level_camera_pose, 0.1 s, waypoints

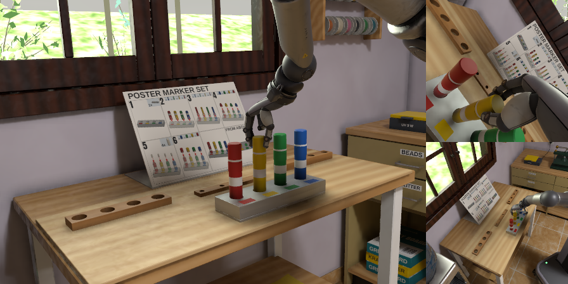R 99 204 930, -1 100 2, -70 -2 72, 22, tips 13 21 104, 20 56 105, 4 55 105, -8 36 47. Base. Camera 365, -1 21 98, 100 4 0
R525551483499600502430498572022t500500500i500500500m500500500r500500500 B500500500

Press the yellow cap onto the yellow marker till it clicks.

R525552483499600502430498572007t502527490i497484495m500487494
